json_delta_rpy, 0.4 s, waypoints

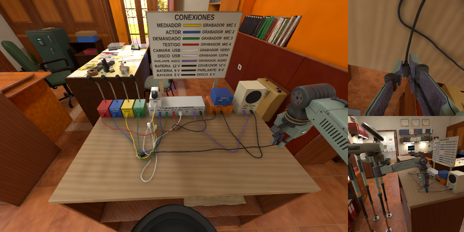R 573 -454 65, 6 -20 -98, 95 31 0, 12. Base. Head 0 41. Camera 240 0 505, 75 0 -66, 0 -100 0

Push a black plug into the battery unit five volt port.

{"arm": {"position": {"x": -5.2, "y": -21.6, "z": 0.1}, "rotation": {"roll": 0.2, "pitch": 0.0, "yaw": -3.1}, "grip": 0.06}, "base": {"forward": 0.0, "left": -0.1, "turn_left": 0.0}}
